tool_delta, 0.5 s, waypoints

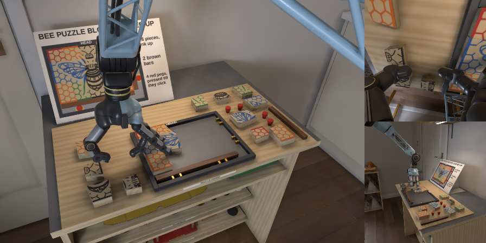R -161 538 531, -6 98 -19, 91 13 40, 51, tips 0 -38 160, 30 128 154, 0 36 162, -30 125 157. Camera 591, 1 62 79, 100 -1 0

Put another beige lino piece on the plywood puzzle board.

R497519497502500500501t500500501i500498501m500500500r500500500
